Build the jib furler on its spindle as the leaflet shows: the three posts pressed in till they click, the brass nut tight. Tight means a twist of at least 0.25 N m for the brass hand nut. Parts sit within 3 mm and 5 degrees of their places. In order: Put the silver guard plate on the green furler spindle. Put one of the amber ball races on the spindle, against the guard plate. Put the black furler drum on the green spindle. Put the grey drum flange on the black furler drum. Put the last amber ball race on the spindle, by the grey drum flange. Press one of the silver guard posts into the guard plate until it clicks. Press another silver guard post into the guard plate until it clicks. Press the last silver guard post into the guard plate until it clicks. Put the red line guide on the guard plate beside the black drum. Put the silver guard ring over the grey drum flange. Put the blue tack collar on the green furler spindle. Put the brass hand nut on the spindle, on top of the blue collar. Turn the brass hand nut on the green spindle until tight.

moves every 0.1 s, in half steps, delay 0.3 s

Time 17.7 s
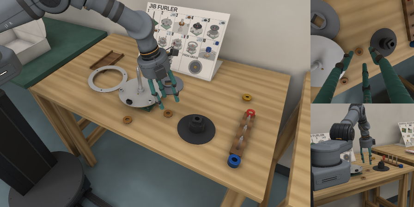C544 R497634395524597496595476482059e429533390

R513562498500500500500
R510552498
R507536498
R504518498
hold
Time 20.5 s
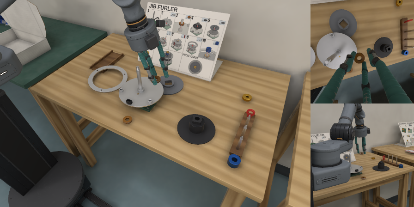C544 R488612406524597501597476502044e418514393

R460492539500488503500
R479518522500490503500
R493520507
hold
hold
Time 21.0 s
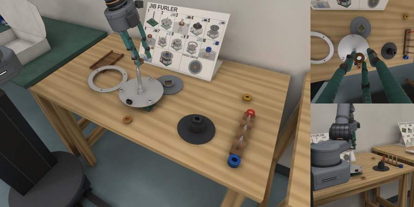C544 R473603421524597503596475514044e406504399

hold
hold
hold
hold
hold
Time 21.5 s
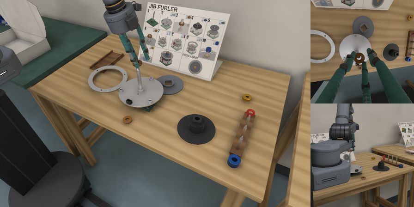C544 R472605421524597504596476516044e407504399

R499508499
R497516500
R497526500
R499534499
R501544499
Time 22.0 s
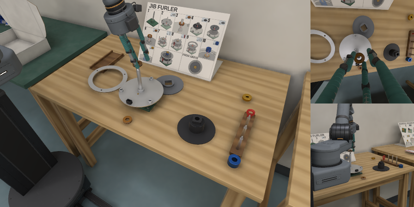C544 R472606421523597504596476516044e407504399

R500554500
R500570500
R500582500
R500576500
R500562500
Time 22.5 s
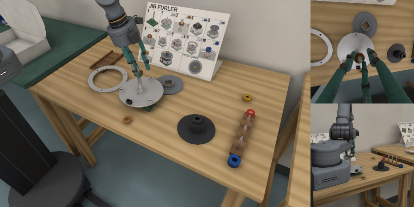C544 R471619421523597504596476516044e411509401

R500544500
R500528500
R500512500
hold
hold
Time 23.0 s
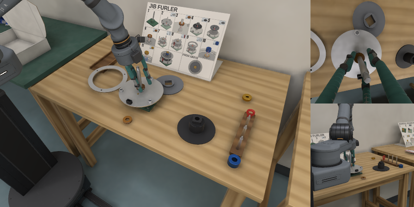C544 R471636421523597504596477516044e419519404

R500502500500500500515
R500500500
hold
R500496500
R500476500
R500452500503500497500
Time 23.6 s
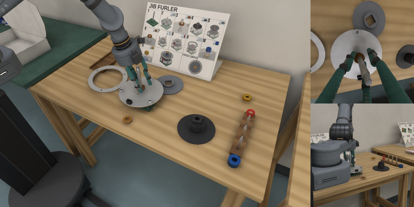C544 R471636421524597504596476516048e419519404

R500426500507498496500
R500408500510498493500
R504400496511498491500
R514402488513498490526
R536428465515498490500
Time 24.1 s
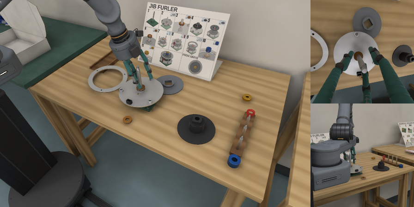C544 R472629421525597505595474516059e414513401

R555462442517498488500
R566500428517498488500
R569526425514498488500
R569538428510498487500
R569542428505500483500e527564432
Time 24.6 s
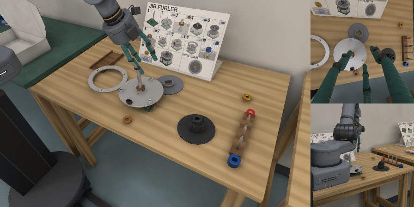C544 R479605414535592519592462513072e407503387

R568544426501502479500e520566439
R566544425494504475500
R568544426490506473500
R566544428485508475500
R559538432487506479500
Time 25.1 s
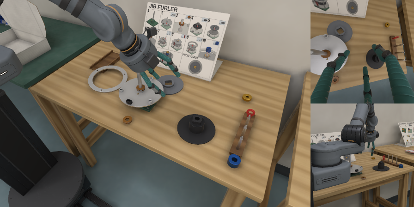C544 R497615395547585525586449511085e415518369

R548530447490504485500
R532520461494504489500
R519512477
R510506487
hold
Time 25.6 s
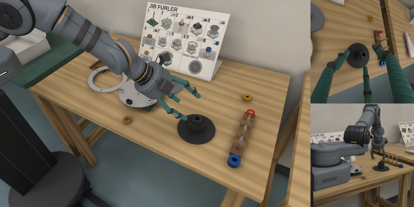C544 R514626377563576513575435513085e420534362

R501502501
hold
R500500500
hold
hold
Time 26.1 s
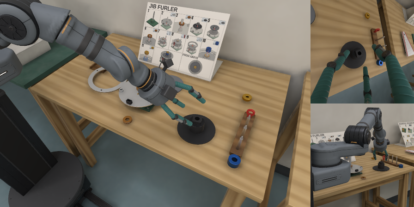C544 R516627374565575512573433513085e420538360

hold
R510518501
R523536502
R531548505
R534550505
R528542505
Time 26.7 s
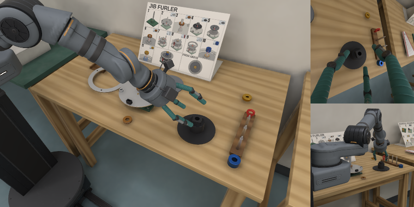C544 R518630374565575512574434513085e421539361

R521530504
R511516500
hold
hold
R500500500500500500477
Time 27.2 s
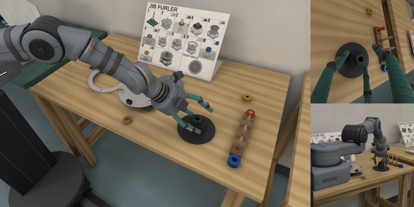C544 R525641375565575512574434513085e428552364

R501500501
hold
hold
hold
hold
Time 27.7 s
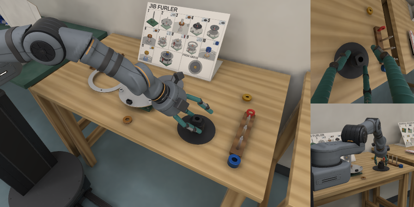C544 R525641375565575512574434513074e428553364

hold
hold
R500500500500500500505
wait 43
R500476500500502500500
R500452500
R499422501500504500500
R492408506500506500500
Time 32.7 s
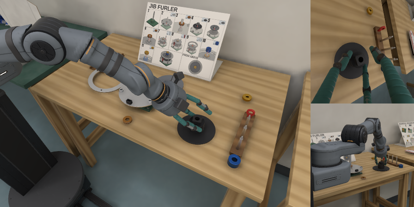C544 R525641375565575512574434513066e428553364

R474408522500506500500
R456418541500508500500
R440430554499508501500
R432442559499508501500
R428450564499506501500
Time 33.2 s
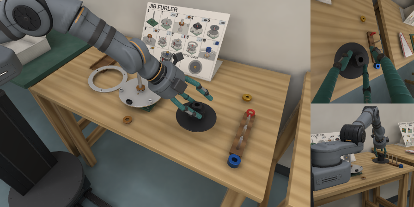C544 R524624376566575510574433510066e425533367

R426452562500506503500
R428454561501506501500
R428456564500506500500
R426454562499508501500
R426454562499508501500
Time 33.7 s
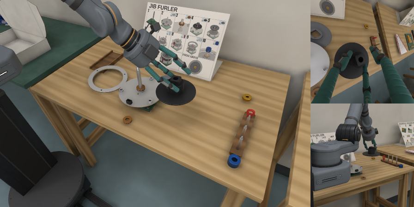C544 R507607391566575505574433506066e413509382

R426456565500506500500
R426460562500508500500
R431478558499508501500
R438502554497508500500
R461528535499508499500
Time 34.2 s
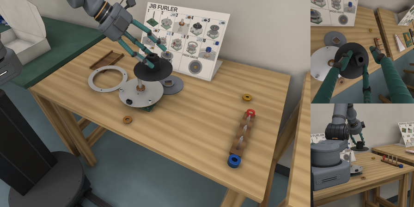C544 R485593410567574502574433501066e396495398

R485542513
R499530501
R500508500501500501500
R496498502
hold
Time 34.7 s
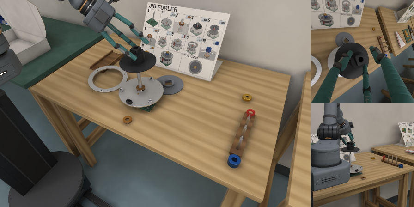C544 R472595421567574496574432497066e389493409

hold
hold
hold
hold
R497506497500498500500
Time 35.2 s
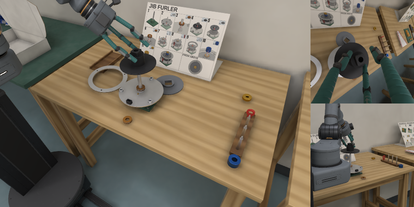C544 R472596421567574497574433496066e390494409

R494516497500496500500
R494526497500496500500
R497534500
R499540501
R499548499
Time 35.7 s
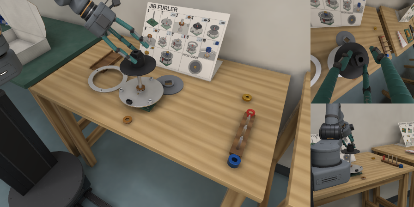C544 R471598420567574498574433498066e391494408

R499564499
R499576499
R500570500
R499556499
R499538499
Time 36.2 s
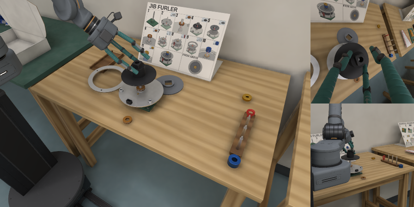C544 R471611420567574498574433498066e401502411

R497526500
R497512500
R497506500
hold
hold
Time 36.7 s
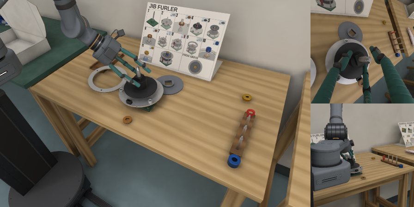C544 R471624420568574498574432498066e411512415

R499502499500500503518
R499500499
R500498500
R500494500
R499478501500498500500
R501458501499494504500
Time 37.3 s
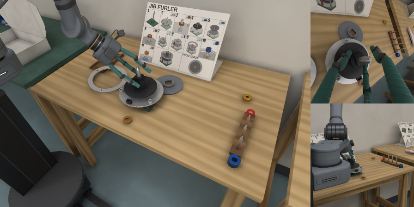C544 R471625420567574498574433498071e411512415

R506446506496484510500
R516446512495474514496
R536480526495470517500
R556518543496468516500
R568544554497466514500
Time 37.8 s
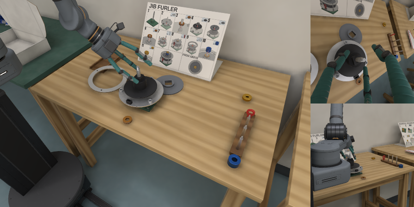C544 R471617421564577501577436504084e405505411

R570552554497468511500
R568552551499468510500
R563550550500470508500
R549546536502476507500
R530538523502482504500
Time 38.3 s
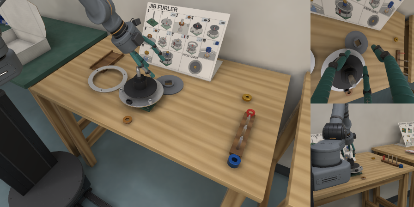C544 R486622432550585515580448530080e414512409

R514522511501490501500
R504506504501496499500
hold
hold
hold
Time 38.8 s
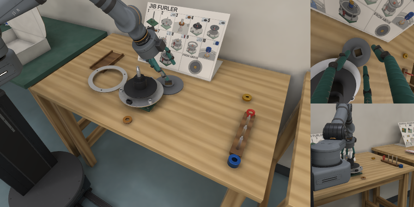C544 R496632440540589523576454546080e424529409

hold
hold
R507520504
R514540505
R520554511
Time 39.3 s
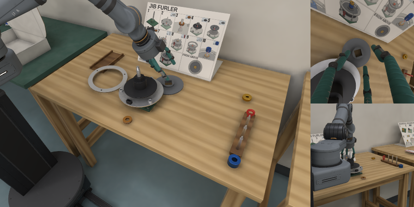C544 R496632441540588524575453546080e424529409

R523558514
R517548511500502500500
R511532505
R506516503
R503506500501500499500
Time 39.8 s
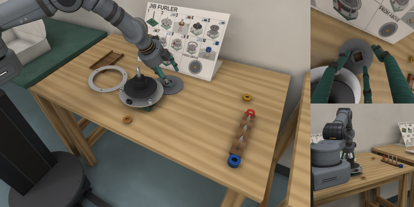C544 R501645443539589524576454546080e428540411

hold
R500500500500500500483
hold
hold
hold
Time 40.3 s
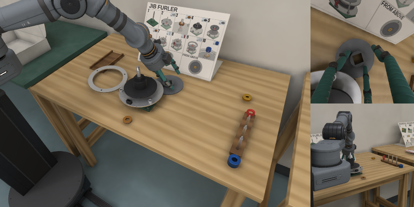C544 R502648443540588524576453546080e429545411

hold
hold
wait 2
R511496503
R524490504
R536482506
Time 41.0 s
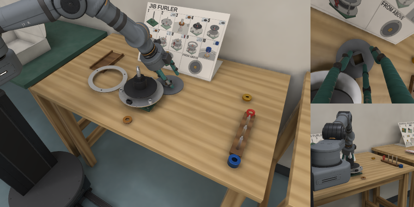C544 R502648443540589524576454546066e429545412

R538470506500502500500
R526440502500508500500
R508412500500512500500
R500394500499514499500
R499394499499516501500
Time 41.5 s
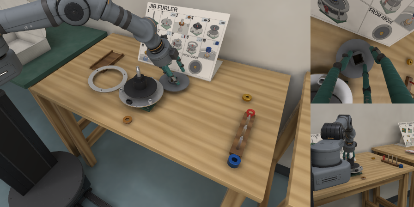C544 R509643445539589524577454544066e430551412

R500394500499516501500
R499396499499514501500
R493396496499514501500
R486398489500518500500
R463412478500520500500
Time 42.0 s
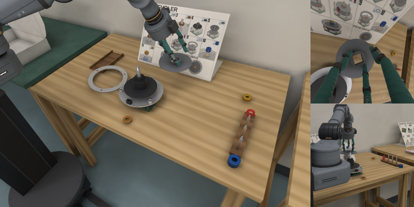C544 R510614445542589518582455534066e425534415

R440432465499520501500
R424462455499520501500
R414492448500518500500
R411514445500516500500
R411524445499516501500
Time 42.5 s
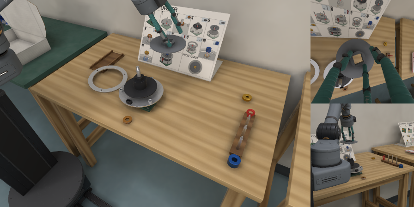C544 R501591438545589510587454519066e414515415

R415536450499516501500
R424550455499516501500
R448570470499516501500
R474580486499514501500
R490572496499510501500
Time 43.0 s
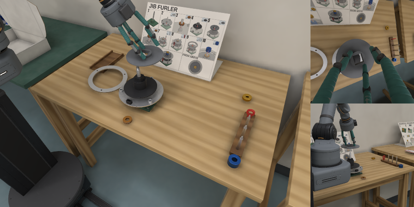C544 R477597424547588503588453505066e396499411

R496550499499508501500
R499524499
hold
hold
hold
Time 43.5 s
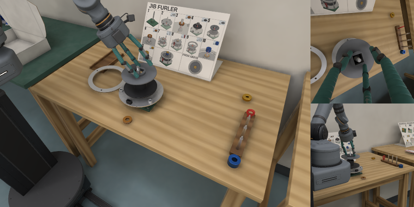C544 R472614421547588499588453496066e397505417

hold
hold
hold
R499506501
R494512503
R496514502
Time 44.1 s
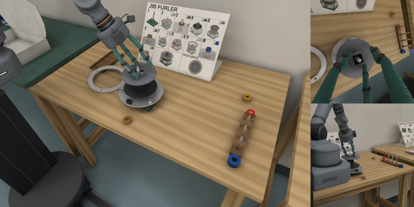C544 R472614420547588498588453496066e397506417

R499512501
hold
hold
R501506501
R502504504
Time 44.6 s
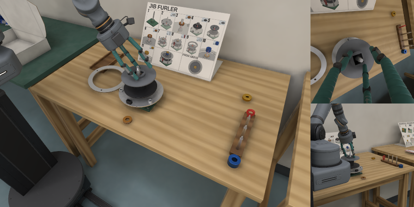C544 R471616421547588498588453496066e397508418

hold
R497504503
R494504500
R494504497
R497504494
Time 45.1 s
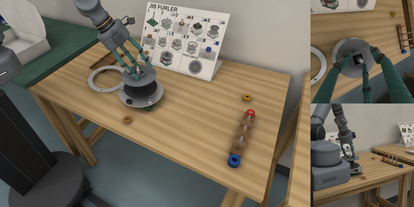C544 R471616421547588498588453496066e397508419

R500504492
R504504493
R506504494
R504504498
R504500501
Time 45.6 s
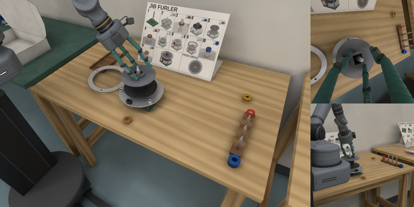C544 R471616421547588498588453496066e397507418

R502496504
R500496506
R499498501
R499500499
R497500497
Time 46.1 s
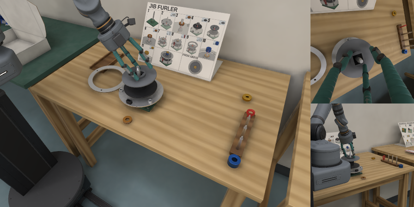C544 R472617421547588498588453496066e398508418

hold
hold
hold
R500508500
R500514500
R500516500
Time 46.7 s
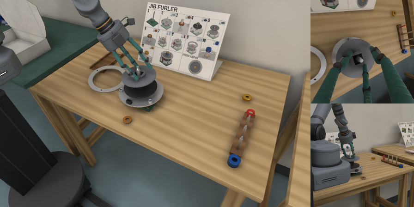C544 R471617421547588498588453496066e398508418

R499516501
R500510500
hold
hold
R499502499500500500514
